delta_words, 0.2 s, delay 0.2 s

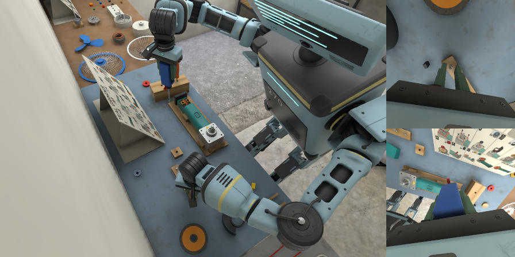R -83 583 687, 0 100 0, -89 0 45, 42. L 19 828 311, 0 100 0, -97 0 23, 20. Base. Camera 861, 2 81 59, 100 -3 0

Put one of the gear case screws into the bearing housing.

R up 1 close 10 L right 0 close 8 B500500500
